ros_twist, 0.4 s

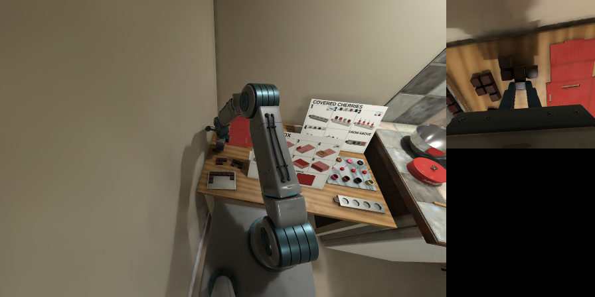R 560 246 45, 0 0 -100, 99 -10 0, 20. Base. Head 8 54. Camera -4 161 816, 58 8 -81, 14 -99 0

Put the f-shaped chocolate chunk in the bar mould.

twist: {linear: {x: -0.092, y: -0.007, z: 0.055}, angular: {x: 0.00, y: 0.02, z: 0.12}}
gripper: {position: 0.016}
cmd_vel: {linear: {x: 0.000, y: 0.000}, angular: {z: 0.000}}
head: {pan: 0.00, tilt: 0.00}
